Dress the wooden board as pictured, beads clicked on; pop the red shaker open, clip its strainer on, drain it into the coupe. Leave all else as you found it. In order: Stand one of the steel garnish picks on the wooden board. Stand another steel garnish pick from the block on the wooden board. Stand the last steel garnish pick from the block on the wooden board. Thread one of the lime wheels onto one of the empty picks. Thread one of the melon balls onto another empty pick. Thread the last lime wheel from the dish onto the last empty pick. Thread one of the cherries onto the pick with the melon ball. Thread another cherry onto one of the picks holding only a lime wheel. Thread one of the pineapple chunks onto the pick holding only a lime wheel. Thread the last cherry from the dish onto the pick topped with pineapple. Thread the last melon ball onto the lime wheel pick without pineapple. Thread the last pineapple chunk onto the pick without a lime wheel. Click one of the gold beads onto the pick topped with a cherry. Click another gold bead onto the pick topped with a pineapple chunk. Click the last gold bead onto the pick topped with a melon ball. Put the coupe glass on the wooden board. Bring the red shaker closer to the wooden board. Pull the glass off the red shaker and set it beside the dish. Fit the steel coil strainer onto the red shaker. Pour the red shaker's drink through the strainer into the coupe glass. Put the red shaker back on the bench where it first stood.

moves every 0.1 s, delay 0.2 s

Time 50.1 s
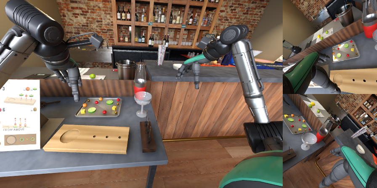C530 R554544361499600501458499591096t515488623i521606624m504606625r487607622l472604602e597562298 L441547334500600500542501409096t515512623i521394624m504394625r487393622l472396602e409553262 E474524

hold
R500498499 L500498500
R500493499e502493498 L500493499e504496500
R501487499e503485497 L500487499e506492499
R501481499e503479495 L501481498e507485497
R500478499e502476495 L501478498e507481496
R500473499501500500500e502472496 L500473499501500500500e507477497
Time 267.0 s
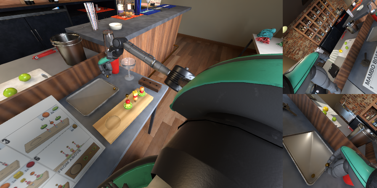C547 R449597377499600494402500519003t514533625i516558626m507544565r490542558l479541552e540567332 L368513215468593519541531414096t515512623i521394624m504394625r487393622l472396602e429522126 E457546

R540480471499489499500
R540480470499489499500
R540479470498489500500
R541479471498490500500
R539481472499491500500e543466488
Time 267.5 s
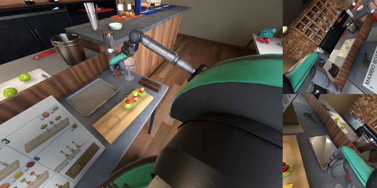C547 R471586362500600495400500501003t514533625i516558626m507544565r490542558l479541552e563562329 L368513215469593519541531414096t515512623i521394624m504394625r487393622l472396602e429522126 E457546

R531486477499492499500e535465489
R523492483499494499500e526468490
R519496486499495500500e520478489
R516503487499495500500e512501489
R514512489499495500500
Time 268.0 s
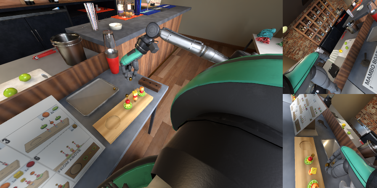C547 R487579350501600494401501487003t514533625i516558626m507544565r490542558l479541552e583546323 L368513215468593519541531414096t515512623i521394624m504394625r487393622l472396602e429522126 E457546

R510518493499496500500
R506519497
R502513499
R500506500500500499500
hold
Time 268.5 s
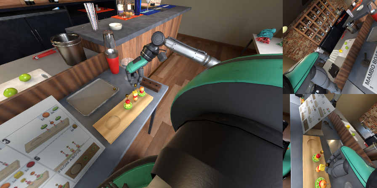C547 R493586345501600493402500481003t514533625i516558626m507544565r490542558l479541552e587553318 L367513215468593519541531414096t515512623i521394624m504394625r487393622l472396602e429522126 E457546

R500499500
hold
R499503500
R497508501
R497510501
R498509501
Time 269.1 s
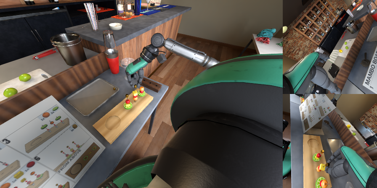C547 R492587345502600493402501481003t514533625i516558626m507544565r490542558l479541552e587553318 L367513215468593519541531414096t515512623i521394624m504394625r487393622l472396602e429522126 E457546

R499506500
hold
hold
R500501500
R500503500t503511497i502490497
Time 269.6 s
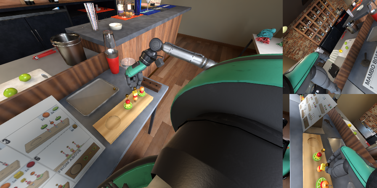C547 R492591346502600493402501481003t514533625i516558626m507544565r490542558l479541552e587553318 L367513215468593519541531414096t515512623i521394624m504394625r487393622l472396602e429522126 E457546

R500504500t503512496i502489496m500500499r500501499
R500504500m500501498l500500499
Rt501511497
Rr500500499
hold
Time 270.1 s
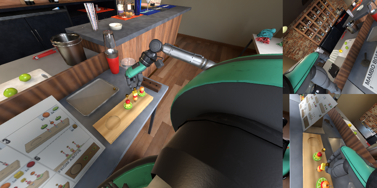C547 R491592346502600493402501481003t516533624i516558626m507545564r490543557l479541552e587554318 L367513215468593519541531414096t515512623i521394624m504394625r487393622l472396602e429522126 E457546

hold
R501498500
R501495500
R500496500
hold
hold
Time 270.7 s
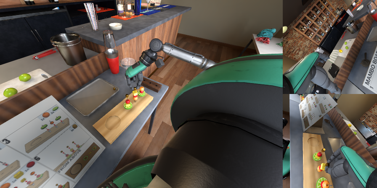C547 R492591346502600493402501481003t515533625i516558626m507545563r490543556l478541551e587554317 L367513215468593519541531414096t515512623i521394624m504394625r487393622l472396602e429522126 E457546

R500499500
hold
R500499500
R500498500
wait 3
R500502500
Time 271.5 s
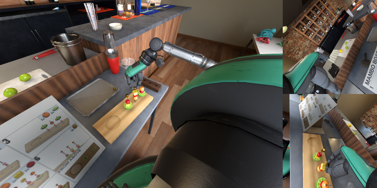C547 R492591346502600493402501481003t515533625i516558626m507545563r490543556l478541551e587553318 L367513215468593519541531414096t515512623i521394624m504394625r487393622l472396602e429522126 E457546

R500505500
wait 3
Rt501506498i501495498
Rt500501500i500499500
Rt500499500i500501500
Rt500498500i500501500
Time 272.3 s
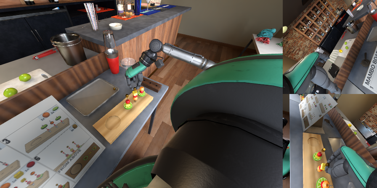C547 R492592346502600493402501481005t515532625i516559626m507545563r490543556l478541551e587554317 L367513215468593519541531414096t515512623i521394624m504394625r487393622l472396602e429522126 E457546

Rt500498500i500502500
Rt500497500i499503500
Rt500494500i499507500m500498503r500499502l500499501
Rt500496500m500499503r500497504l501498505
Rt500498500m500499507r500498506
Rm500500505r500499504l500499503
Rl500500502
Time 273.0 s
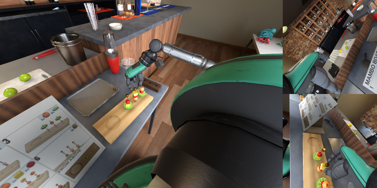C547 R492592346502600493402501481014t515526625i515566626m507544566r490541559l479540554e587554317 L367513215468593519541531414096t515512623i521394624m504394625r487393622l472396602e429522126 E457546

Rt500501500m500500502r500500502l500500502
Rm500500502r500500502
Rr500500502l501500502
R500495500m499500502r500500502
R500485500m499500502r500500502l500500502
R499477501500502500500l500500501
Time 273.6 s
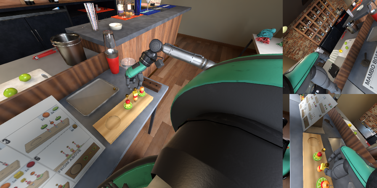C547 R492592346502600493402501481013t515527625i515567626m507544572r490540564l479539558e587554317 L367513215468593519541531414096t515512623i521394624m504394625r487393622l472396602e429522126 E457546

R497474502500505500500m500500501e500487505
R495479503500507500500e500486505
R494487505500508500500
R492494507500509500500
R490500508500510500500
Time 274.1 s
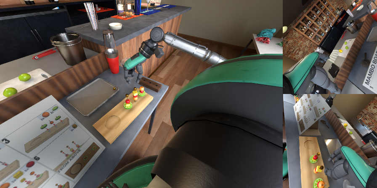C547 R490581347502600493401501489013t515527625i515567626m506543574r490540566l479539560e587549319 L368513215468593519541531414096t515512623i521394624m504394625r487393622l472396602e429522126 E457546

R487504510500512500500
R485507514500515500500
R483509516501518501500
R481510515501519501500
R481511515500519500500
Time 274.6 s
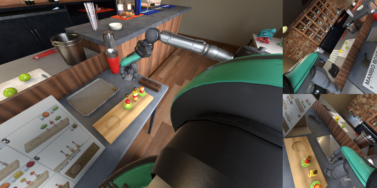C547 R484582352501600493401501511013t515527625i515567626m506543574r490540566l479539560e585542323 L368513215468593519541531414096t515512623i521394624m504394625r487393622l472396602e429522126 E457546

R481510515500519500500
R481510515501519500500
R481511515501519500500
R481511514501519500500
R482511514501519500500
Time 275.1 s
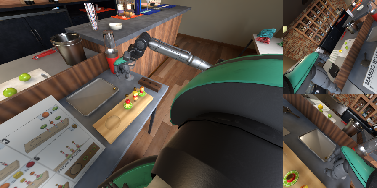C547 R474588360498600493410501544013t515527625i515567626m506543574r490540566l479539560e576555326 L368513215468593519541531414096t515512623i521394624m504394625r487393622l472396602e429522126 E457546

R481511515501519500500
R481511516501519500500
R481511515501519500500
R482513514500518500500
R484516512500517500500
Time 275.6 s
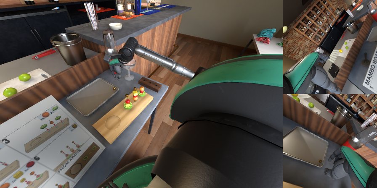C547 R463594369495600495433501575013t515527625i515567626m506543574r490540566l479539560e561566329 L368513215468593519541531414096t515512623i521394624m504394625r487393622l472396602e429522126 E457546

R487519510501515500500
R491521507501512500500
R494521505501508500500
R497516502500504500500
hold
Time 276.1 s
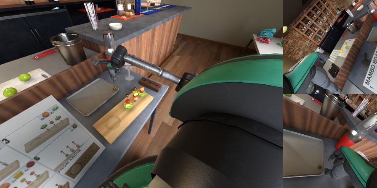C547 R456603374494600496452501588013t515527625i515567626m506543574r490540566l479539560e552571328 L368513215468593519541531414096t515512623i521394624m504394625r487393622l472396602e429522126 E457546

hold
R501500500
hold
hold
R499509499500498500500t500502499i500497499
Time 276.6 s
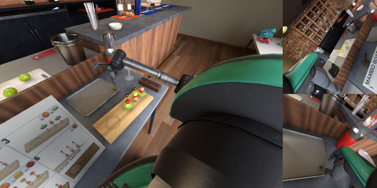C547 R456606375494600496454501589013t515527625i515567626m506543574r490540566l479539560e551573327 L368513215468593519541531414096t515512623i521394624m504394625r487393622l472396602e429522126 E457546

R499518497501495500500t500502500
R499525497501495500500
R499527498500497500500
R499523499
R500516500
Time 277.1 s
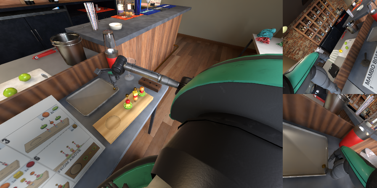C547 R456614374494600496449501586010t515529625i515565625m506543574r490540566l479539560e552575326 L368513215468593519541531414096t515512623i521394624m504394625r487393622l472396602e429522126 E457546

R500508500
hold
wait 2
Rt500506500i500497501
hold
Rt500506500i500495500
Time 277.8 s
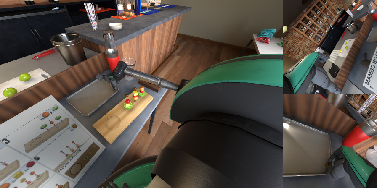C547 R455620374494600496449501586010t515529625i515565625m506543574r490540566l479539560e551577324 L368513215468593519541531414096t515512623i521394624m504394625r487393622l472396602e429522126 E457546

Rt500506500i501493500
Rt500501499i500497499
Rt500506498i501493498m500500499r500500499l500500499
Rt501508497i501492497m500500497r500500497l501500497
Rt501509497
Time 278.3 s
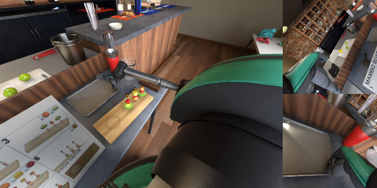C547 R455620374494600496449501586003t515534625i516560626m506543574r490540566l479539560e551577325 L368513215468593519541531414096t515512623i521394624m504394625r487393622l472396602e429522126 E457546

Ri501492498m500500497r500500497l501500497
Rm500500497r500500497l500500497
Rm500500497
Rm500500497r500500497l500501498
R500500500
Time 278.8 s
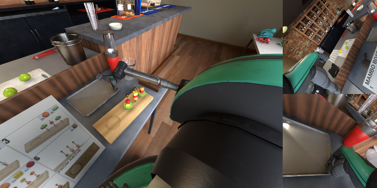C547 R455620374494600496449501586002t515535624i516560626m506544569r490540561l479539555e551577324 L368513215468593519541531414096t515512623i521394624m504394625r487393622l472396602e429522126 E457546

Rm500500497r500501498l500501498
hold
R500501500
Rt501508498m500501499r500501499l500501499
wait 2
R500491500
R500482500500499500500
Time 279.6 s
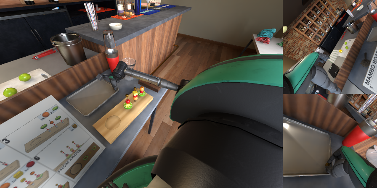C547 R455620374494600496449501586003t515535624i516560626m506545565r490542558l478541552e551577325 L368513215468593519541531414096t515512623i521394624m504394625r487393622l472396602e429522126 E457546

R501473500500497500500
R504469499500494500500
R508470497500490500500
R512473495500487500500
R515478495500484500500
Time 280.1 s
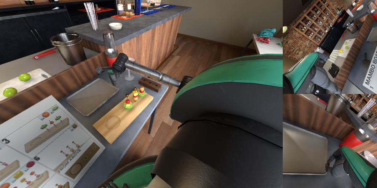C547 R457607373495600496442500581003t515535624i516560626m506545565r490542558l478541552e554572327 L368513215468593519541531414096t515512623i521394624m504394625r487393622l472396602e429522126 E457546

R518483494499482500500
R519485494499481500500e525480501
R520486493499481500500
R520487493499481500500
R520488493499481500500
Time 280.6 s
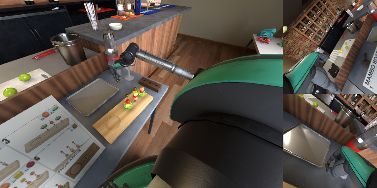C547 R465598370497600495421501561003t515535624i516560626m506545565r490542558l478541552e564566328 L368513215468593519541531414096t515512623i521394624m504394625r487393622l472396602e429522126 E457546

R519488494499481500500
R519487494500481500500
R519488494499481500500
R519488493499480500500
R519488494499480500500
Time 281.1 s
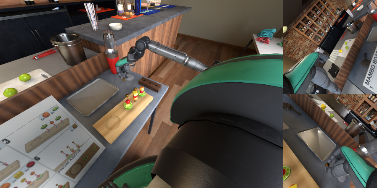C547 R476592366499600494405501530003t515535624i516560626m506545565r490542558l478541552e574556327 L367513215468593519541531414096t515512623i521394624m504394625r487393622l472396602e429522126 E457546

R519488494499481500500
R519488493499481500500
R520488493499481500500
R520488493499481500500
R520488493499481500500
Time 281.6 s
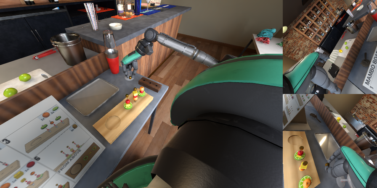C547 R486585363501600494400500495002t515535624i516560626m506545565r490542558l478541552e579550325 L367513215468593519541531414096t515512623i521394624m504394625r487393622l472396602e429522126 E457546

R520488493499482499500
R519490494500483499500
R516493495500485499500
R513496496499488499500
R510499497499490500500
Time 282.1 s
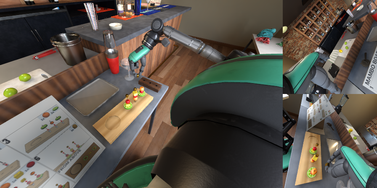C547 R497579359503600495408501460002t515535624i516559626m506545565r490542558l478541552e581546325 L367513215468593519541531414096t515512623i521394624m504394625r487393622l472396602e429522126 E457546

R508502497499492500500
R507507497500492499500
R507511497500492499500
R505515498500494500500
R502517499500496500500
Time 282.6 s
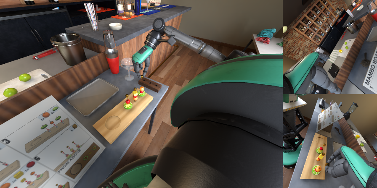C547 R501581357504600495415501447002t515535624i516559626m506545565r490542558l478541552e581546324 L367513215468593519541531414096t515512623i521394624m504394625r487393622l472396602e429522126 E457546

R501512500
hold
hold
hold
hold
R498504500
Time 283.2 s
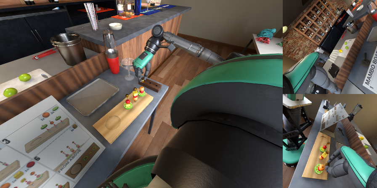C547 R502586357505600495418501443002t515535624i516559626m506545565r490542558l478541552e582548324 L367513215468593519541531414096t515512623i521394624m504394625r487393622l472396602e429522126 E457546

R497508499
R498510499
R500509500
hold
R500501500
hold
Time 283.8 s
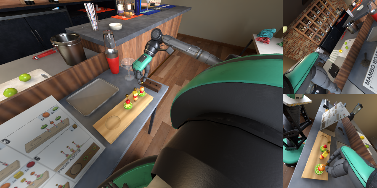C547 R502590357505600495418501443002t515535624i516559626m506545565r490542558l478541552e581550324 L367513215468593519541531414096t515512623i521394624m504394625r487393622l472396602e429522126 E457546

hold
R500501500t501511497i502490496
R500503500t501512497i502489496m500500499r499501499
R500504500m500500498
R500504500t501512496r500501499
Rr500501499l500500499
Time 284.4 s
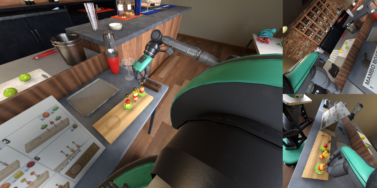C547 R501591357505600495418501443002t515535625i516559625m506545564r490542557l478541552e581550324 L367513215468593519541531414096t515512623i521394624m504394625r487393622l472396602e429522126 E457546

hold
hold
R500498500
R500495500
R500495500
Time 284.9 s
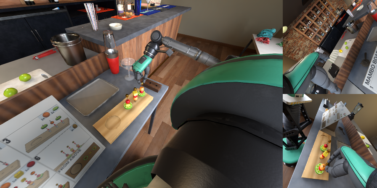C547 R501592357505600495418501443002t515535624i516559625m506545563r490543556l478541551e581550324 L367513215468593519541531414096t515512623i521394624m504394625r487393622l472396602e429522126 E457546

hold
hold
hold
R500502500
R500504500
